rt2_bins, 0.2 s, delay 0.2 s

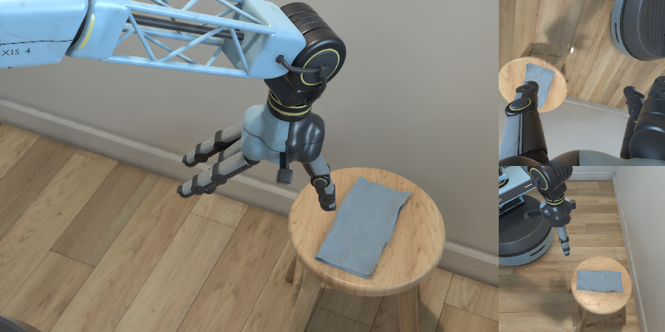R 672 -10 681, -14 6 -99, -90 42 15, 152, tips 0 -93 176, 30 124 158, 0 91 178, -30 124 157. Camera 422 -649 1480, 22 64 -73, 94 -35 -3

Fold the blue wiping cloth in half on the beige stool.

1 128 128 128 128 128 128 0 128 128 128 128 128 128 128 128 128 128 128 128
